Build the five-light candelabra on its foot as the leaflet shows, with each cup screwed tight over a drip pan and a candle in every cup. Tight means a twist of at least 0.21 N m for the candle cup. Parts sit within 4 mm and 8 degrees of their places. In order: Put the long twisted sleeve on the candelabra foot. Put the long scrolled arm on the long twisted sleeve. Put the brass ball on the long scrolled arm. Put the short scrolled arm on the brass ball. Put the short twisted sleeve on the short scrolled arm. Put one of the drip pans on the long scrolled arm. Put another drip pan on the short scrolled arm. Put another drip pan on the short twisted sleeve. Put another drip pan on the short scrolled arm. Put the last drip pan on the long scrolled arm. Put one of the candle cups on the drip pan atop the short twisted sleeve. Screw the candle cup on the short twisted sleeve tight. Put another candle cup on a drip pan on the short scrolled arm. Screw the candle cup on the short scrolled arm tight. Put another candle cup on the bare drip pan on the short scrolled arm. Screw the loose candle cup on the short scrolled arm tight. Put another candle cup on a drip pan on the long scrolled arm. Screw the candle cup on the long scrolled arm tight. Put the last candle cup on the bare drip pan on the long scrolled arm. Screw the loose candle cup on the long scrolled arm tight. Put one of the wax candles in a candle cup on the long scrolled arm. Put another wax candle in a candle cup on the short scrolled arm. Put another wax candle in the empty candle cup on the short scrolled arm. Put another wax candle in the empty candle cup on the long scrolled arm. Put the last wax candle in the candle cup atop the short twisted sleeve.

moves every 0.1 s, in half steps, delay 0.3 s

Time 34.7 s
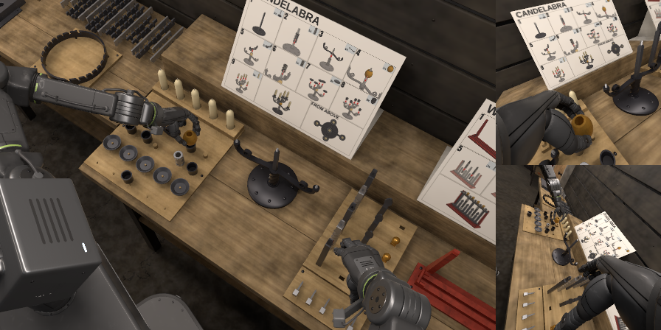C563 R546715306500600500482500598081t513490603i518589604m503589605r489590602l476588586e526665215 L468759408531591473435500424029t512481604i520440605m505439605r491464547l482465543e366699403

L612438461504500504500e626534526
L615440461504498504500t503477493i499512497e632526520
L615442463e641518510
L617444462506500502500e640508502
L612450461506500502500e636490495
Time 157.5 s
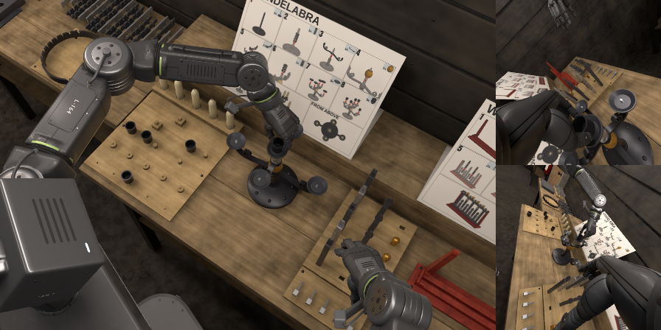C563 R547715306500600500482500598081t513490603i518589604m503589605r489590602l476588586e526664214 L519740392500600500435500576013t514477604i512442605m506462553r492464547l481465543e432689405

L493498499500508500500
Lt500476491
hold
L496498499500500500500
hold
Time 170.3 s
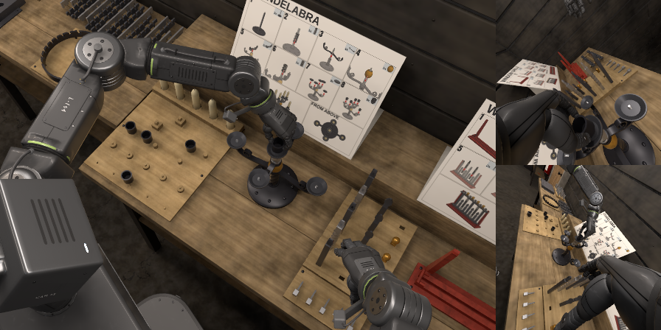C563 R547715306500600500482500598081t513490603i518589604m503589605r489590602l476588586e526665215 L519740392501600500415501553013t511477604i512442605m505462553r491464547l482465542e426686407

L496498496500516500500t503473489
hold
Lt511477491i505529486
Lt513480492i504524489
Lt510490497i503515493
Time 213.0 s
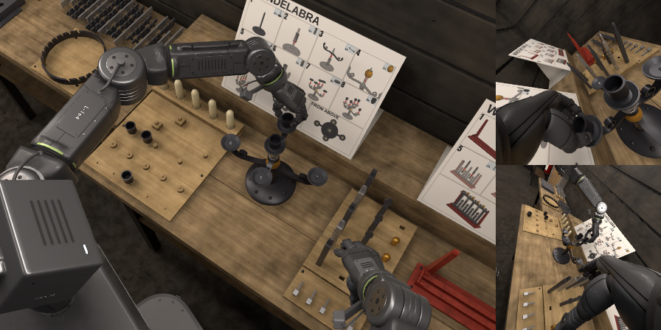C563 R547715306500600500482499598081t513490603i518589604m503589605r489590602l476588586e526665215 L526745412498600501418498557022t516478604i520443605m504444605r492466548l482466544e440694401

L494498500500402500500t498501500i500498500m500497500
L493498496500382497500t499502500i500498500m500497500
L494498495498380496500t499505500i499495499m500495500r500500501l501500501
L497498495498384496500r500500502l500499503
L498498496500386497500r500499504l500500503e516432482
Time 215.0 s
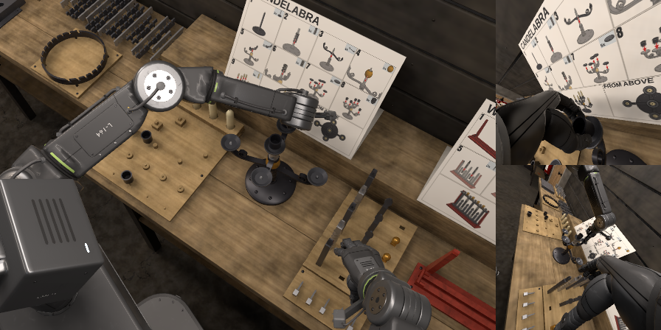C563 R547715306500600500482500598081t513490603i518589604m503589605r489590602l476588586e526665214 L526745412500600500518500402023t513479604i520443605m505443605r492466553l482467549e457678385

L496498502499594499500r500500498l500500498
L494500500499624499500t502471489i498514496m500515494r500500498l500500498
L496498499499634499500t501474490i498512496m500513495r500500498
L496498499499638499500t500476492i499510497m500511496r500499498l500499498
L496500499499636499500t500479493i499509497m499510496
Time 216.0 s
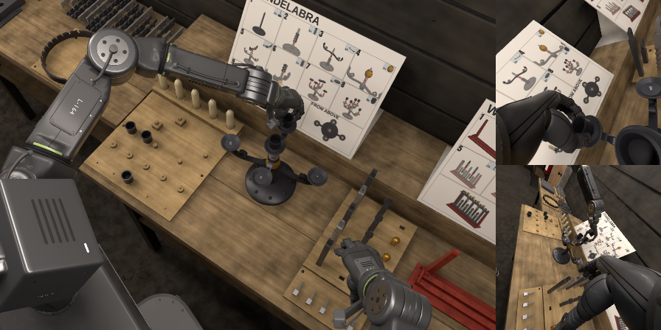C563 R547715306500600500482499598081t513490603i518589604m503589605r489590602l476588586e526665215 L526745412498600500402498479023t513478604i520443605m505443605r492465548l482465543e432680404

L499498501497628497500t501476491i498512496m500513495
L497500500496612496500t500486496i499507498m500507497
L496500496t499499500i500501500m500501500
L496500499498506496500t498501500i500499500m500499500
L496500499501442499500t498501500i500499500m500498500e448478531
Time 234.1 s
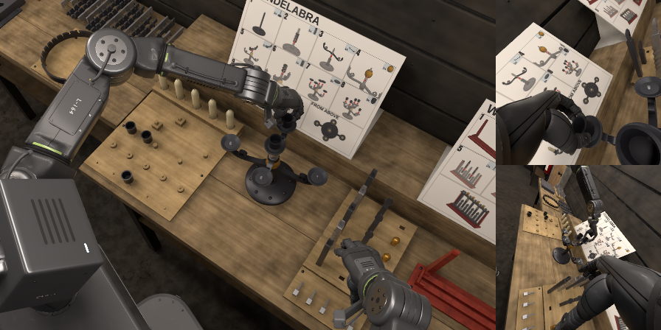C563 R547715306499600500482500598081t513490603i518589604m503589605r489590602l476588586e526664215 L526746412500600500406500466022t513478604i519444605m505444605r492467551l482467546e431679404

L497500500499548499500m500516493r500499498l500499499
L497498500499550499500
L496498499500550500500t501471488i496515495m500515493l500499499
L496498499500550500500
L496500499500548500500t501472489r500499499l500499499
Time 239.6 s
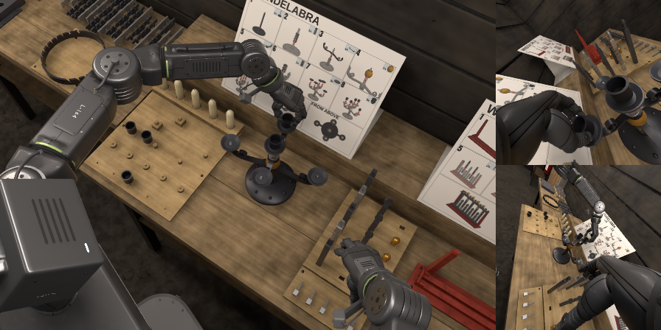C563 R547715306500600500482500598081t513490603i518589604m503589605r489590602l476588586e526665215 L526746413500600499406500534021t515478604i521443605m504444605r492465548l482466543e433694405

L497498497500508500500t497470487r499499499
hold
L497498497500506500500
hold
L497498497500504500500
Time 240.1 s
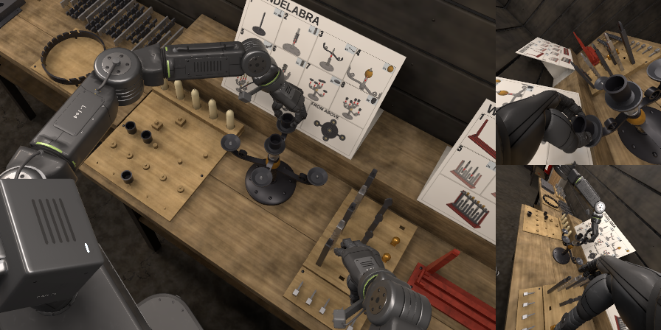C563 R547715306500600500482500598081t513490603i518589604m503589605r489590602l476588586e526665215 L526746412500600499407500538021t514478604i521443605m504444605r491464547l482465543e433695405

L497498497501504499500
hold
L497498497500504500500
L497498497500504500500
L497498497500504500500t497471487
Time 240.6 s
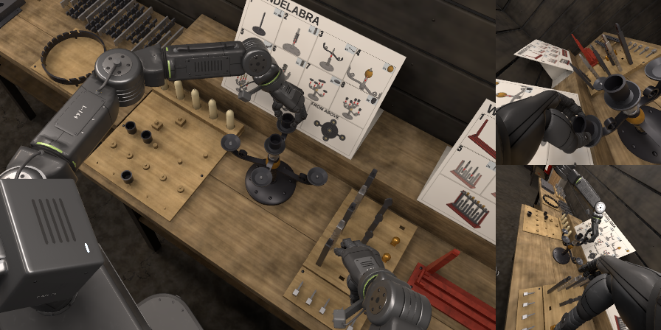C563 R547715306500600500482500598081t513490603i518589604m503589605r489590602l476588586e526665215 L526746412501600499408501539021t514478604i521443605m504444605r491464547l482465543e433695405

L497498497500504500500
L497498497500504500500
L497498497500504500500
L497498497500504500500
L497498497500504500500
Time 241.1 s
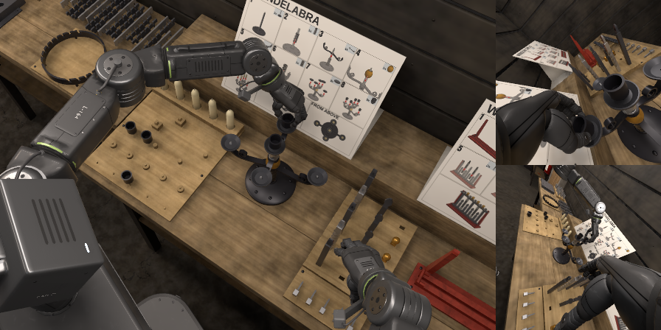C563 R547715306500600500482500598081t513490603i518589604m503589605r489590602l476588586e526665215 L526746412500600499409501541021t513478604i521444605m504444605r491464547l482465543e434695404

L496498499500504500500
L496498499500504500500t496470487
L496498499500506500500
hold
hold
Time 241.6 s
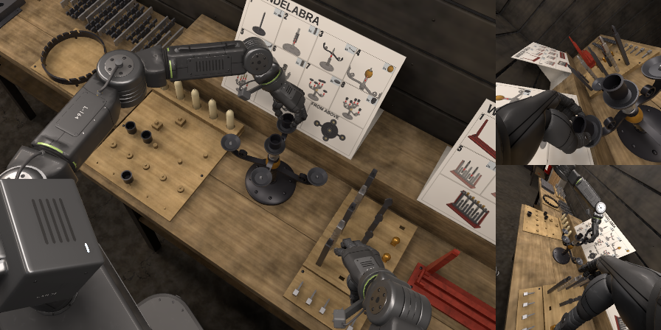C563 R547715306500600500482500598081t513490603i518589604m503589605r489590602l476588586e526665214 L526746412500600499410501543021t513478604i521444605m504444605r491464547l482465543e434695404

L497498497500504500500
hold
L496498499500504500500
L496498499500504500500
Lt499471488
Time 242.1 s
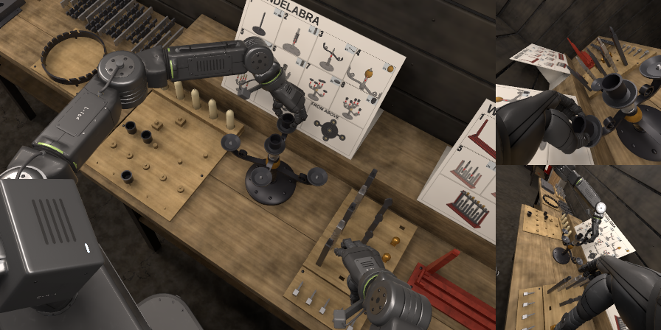C563 R547715306500600500482500598081t513490603i518589604m503589605r489590602l476588586e526665214 L526746412500600499411501545021t511477604i521444605m504444605r491464547l482465543e435696404

L497498497501506501500
hold
hold
L496498499500504500500
L496498499500500500500
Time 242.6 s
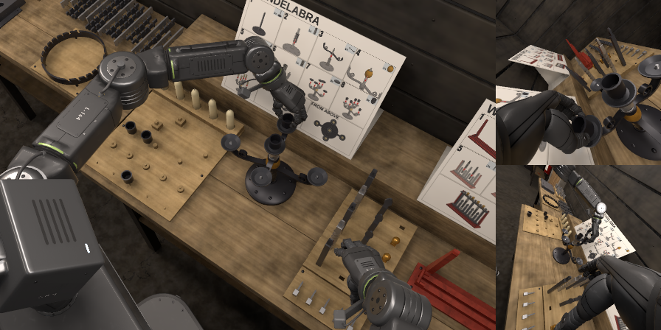C563 R547715306500600500482500598081t513490603i518589604m503589605r489590602l476588586e526665214 L526746412500600499412500548021t511478604i521444605m504444605r491464547l482465543e436696403

hold
hold
hold
hold
L496498499500492500500
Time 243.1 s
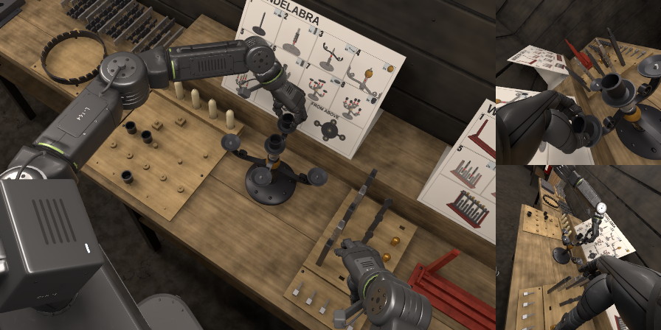C563 R547715306500600500482500598081t513490603i518589604m503589605r489590602l476588586e526665214 L526746412500600499412500547021t511477604i521444605m504444605r491464547l482465543e436696403

L496498499500484500500
L496498499500480500500
L496498499500480500500t500477492i497513496m501512495
L497498500500486500500t501492498i499504499m501504499
L497498500500490500500t501500500i500499500m499500500
Lt501501500i500498500m499499500
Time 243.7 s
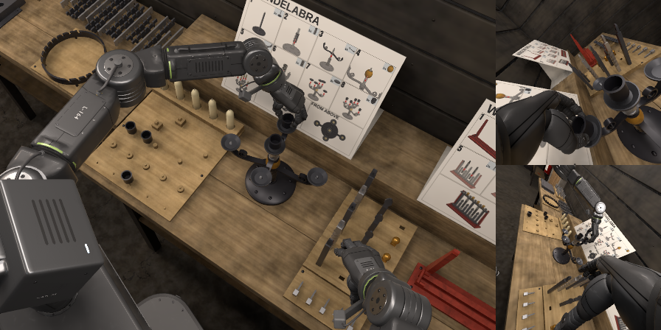C563 R547715306500600500482499598081t513490603i518589604m503589605r489590602l476588586e526665214 L526746412500600499407500536022t510478604i520444605m505443605r491464547l482465543e433695405

L496494499500496500500i500499500m499500500
L494476500500494500500t501500500
L489454501500488500500t501503500i500497500m500497500
L458448505500476500500t501510500i500490500m501490499r500501503l500501503
L423458509501466499500t501503500i499495500m501495499e412460529
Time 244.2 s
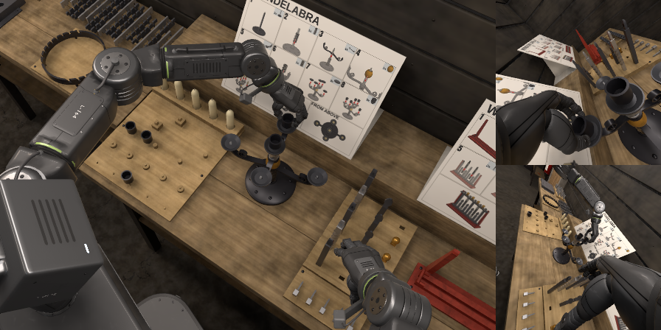C563 R547715306499600500482500598081t513490603i518589604m503589605r489590602l476588586e526665215 L526745412500600499405500532026t511480604i521441605m504441606r491464547l482465543e432694405

L396484512500458500500t501506500i499495500m501494500r501503504l501502503e388464529
L385508513499454499500t501503500i499499500m501499500r500501504l501501504
L383526514497454500500i500499500m501499500r500500504l500500503
L388534515499454501500i500499500l500500502
L390540515499454501500m500499500r500500502l500500501
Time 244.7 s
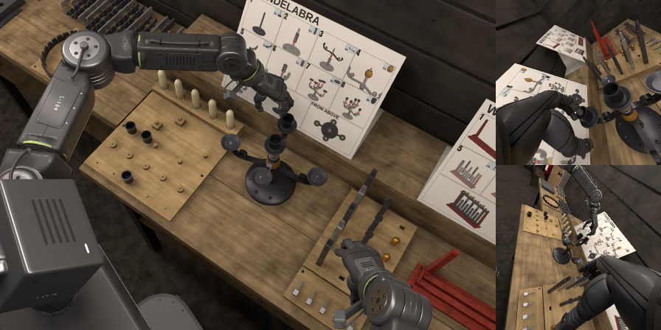C563 R546715306500600500482499598081t513490603i518589604m503589605r489590602l476588586e526665215 L508739415501600500400501503043t512488604i520433606m505433605r492467552l482467547e413686411

L392544514500454500500t500501500l501500501
L392546511500454500500r500500501
L392550511499452501500i500499500l500500501
L393550512499452501500
L393552512500454500500
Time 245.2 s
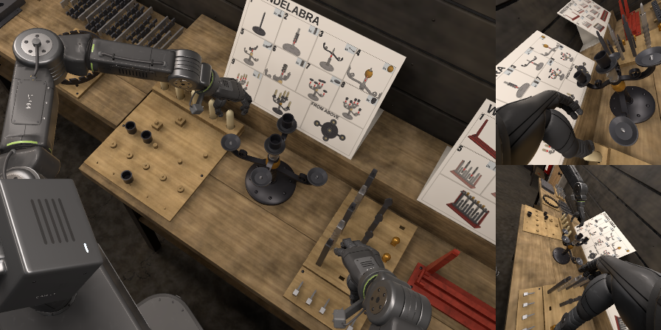C563 R547715306499600500482500598081t513490603i518589604m503589605r489590602l476588586e526665215 L486747418501600500404501472044t512489604i520432606m505432605r491466555l482467549e390689411

L393556512500454500500
L394558511500454500500
L396558512500452503500
L399558512500454503500
L400558513500454500500
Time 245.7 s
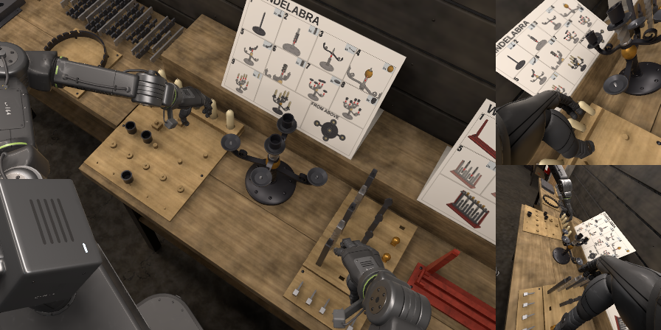C563 R546715306499600500482500598081t513490603i518589604m503589605r489590602l476588586e526665215 L463759421501600500420501440045t512489604i520432606m505432605r491466555l482467550e371694406

L400560513500454500500
L400562513500454500500
L403564513501458501500
L417560509501472501500
L435554507
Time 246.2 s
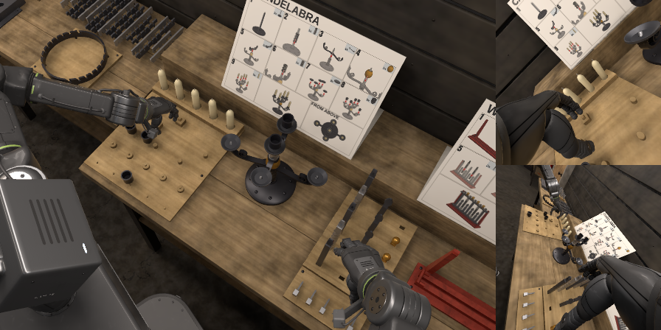C563 R546715306500600500482500598081t513490603i518589604m503589605r489590602l476588586e526665215 L439774425501600500449500414045t512489604i520432606m505432605r491466555l482467550e360696400

L460536502
hold
hold
hold
hold
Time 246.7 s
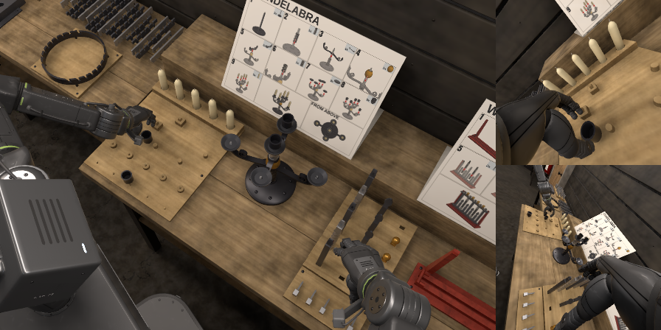C563 R546715306500600500482500598081t513490603i518589604m503589605r489590602l476588586e526664215 L428783426501600500457501410045t512489604i520432606m505432605r491466555l482467550e356696397

L500508497
L501518499500498500500
L501526499
L501528499t500497500i500503500m500503500
L500520497t500495500i500505500m500505500
L499508499500502500500t500492500i500507500m500507500
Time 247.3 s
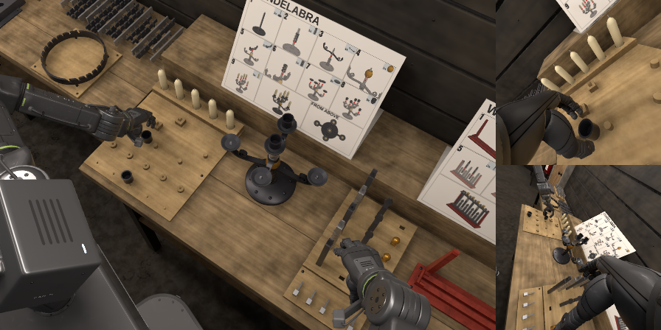C563 R546715306500600500482500598081t513490603i518589604m503589605r489590602l476588586e526664215 L428785426500600500458500409045t512489604i520432606m505432605r491466555l482467550e358696398

Lt500489500i500511500m500511500
Lt500497500i500504500m500503500
L499498499500502500500t501495499i500503499m500502499l501500499
Lt501487497i499505498m500504498r500500498l501500498
Lt502479493i499510497m500509496
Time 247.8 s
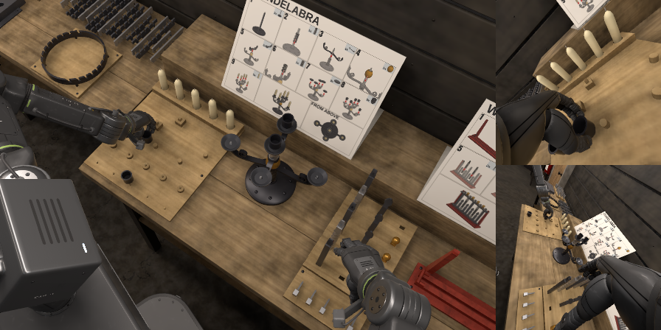C563 R546715306500600500482500598081t513490603i518589604m503589605r489590602l476588586e526664215 L428788426500600500457500410026t512480604i520442606m505442605r491466555l482467550e359697399

Lt502481494r500500498l500500498
Lt502480494i498513497m499511497r500500498l500500498
Lr500500498
Lr500500498l501499498
Lt502479493r500500498
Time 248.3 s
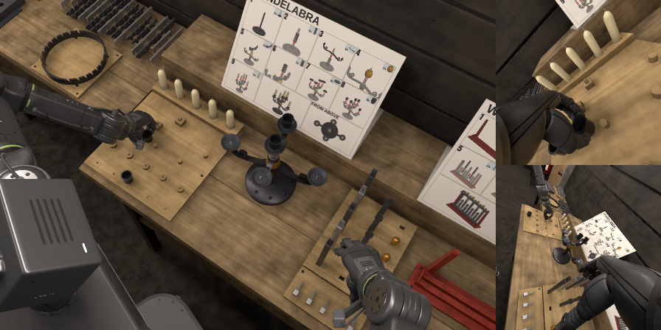C563 R546715306500600500482500598081t513490603i518589604m503589605r489590602l476588586e526664215 L428788426500600500456500410023t513477604i520442605m505443604r492466553l482467547e359697399

L500492500
L500484500r500500498l500500498
L499466499
L500450497
L509430490r500499499l500499499
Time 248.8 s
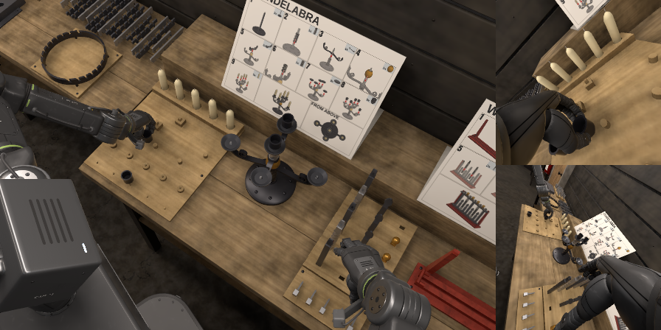C563 R546715306500600500482500598081t513490603i518589604m503589605r489590602l476588586e526664215 L428787426500600500456500410022t512478604i520443605m504444605r492466550l482466545e359697399

L524418482
L548414467
L570414455
L586422445r500499499
L593430441
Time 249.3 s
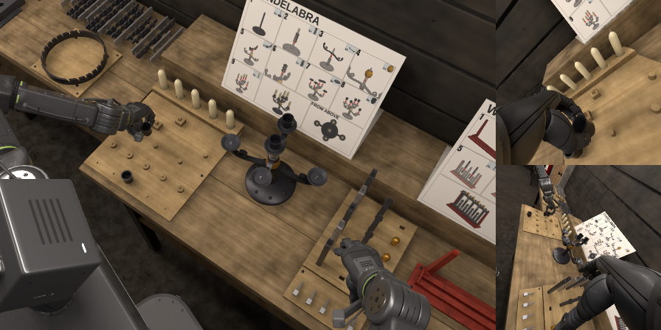C563 R546715306500600500482500598081t513490603i518589604m503589605r489590602l476588586e526664215 L434771423500600500457500410022t512478604i520443605m504444605r492465548l482465543e355695396

L597438436
L598442435e605494553
L598448435e616484550
Re500500500 L597454436499500499500e629454542
L595458435e645426530
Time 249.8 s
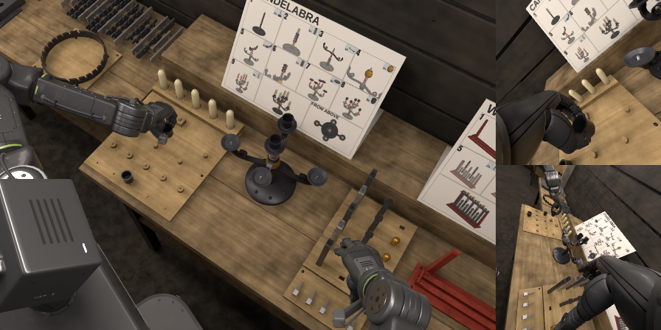C563 R546715306500600500482500598081t513490603i518589604m503589605r489590602l476588586e526664215 L452758411500600500457500410022t512478604i520443605m504444605r492465547l482465543e370695405

L597458436e652406515
L598460435e654402498
L602460433e657400476
L604462431e655398455
L605464430e651404436
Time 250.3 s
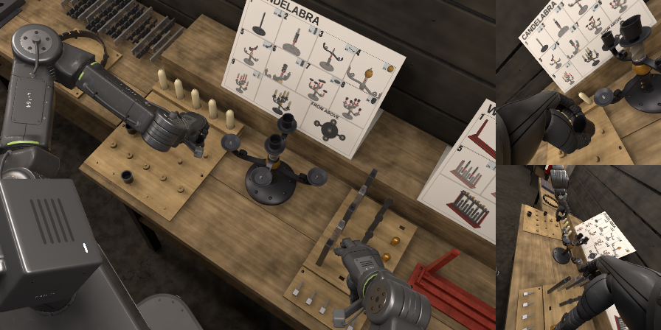C563 R547715306500600500482500598081t513490603i518589604m503589605r489590602l476588586e526664215 L477748395501600499457500410022t512478604i520443605m504444605r492465547l482465543e401680411

L605466430500498500500t501479493r499499499e640418424
L608470430e627440420
L595480438e605458424
L575490449e581478438
L546496466
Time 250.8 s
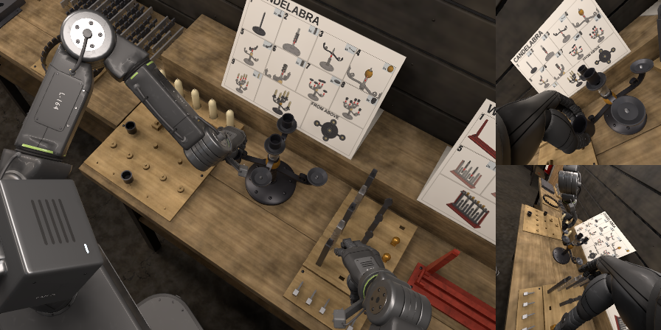C563 R547715306500600500482500598081t513490603i518589604m503589605r489590602l476588586e526664215 L500741380500600500458499409022t511478604i520443605m504444605r491464547l482465543e433661398

L520498483
hold
hold
hold
hold
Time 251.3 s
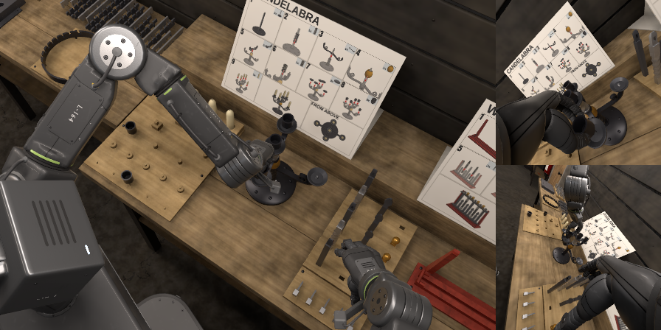C563 R547715306500600500482500598081t513490603i518589604m503589605r489590602l476588586e526664215 L509740375500600499458499409022t511478604i520443605m504444605r491464547l482465543e443658389

hold
hold
L495498503
hold
hold
hold
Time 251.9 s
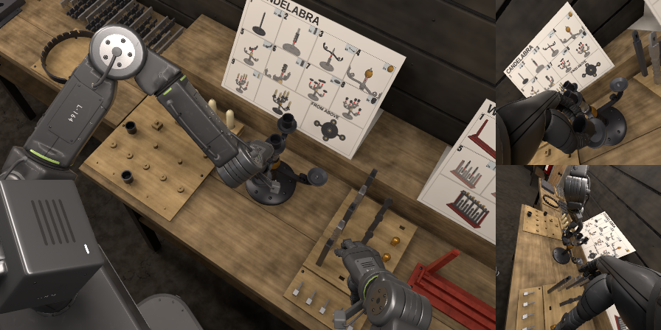C563 R547715306499600500482499598081t513490603i518589604m503589605r489590602l476588586e526664215 L509740374500600499457499410022t511478604i520443605m504444605r491464547l482465543e443658389

hold
L497500500501500499500
L497506500503500497500
L496510499504500496500
L496512499
L496512499503500497500
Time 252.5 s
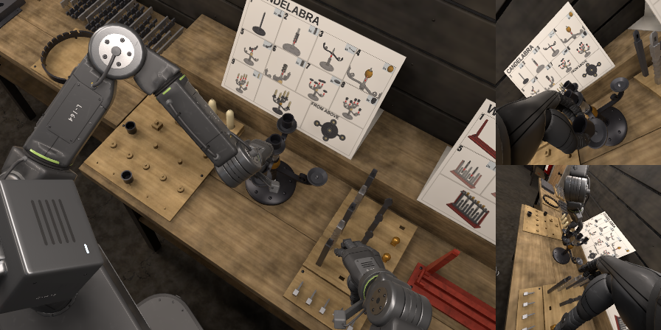C563 R547715306499600500482499598081t513490603i518589604m503589605r489590602l476588586e526664215 L509741375501600500457500410022t511478604i520443605m504444605r491464547l482465543e443658389

L497512500
L496512502
L496510502
hold
hold
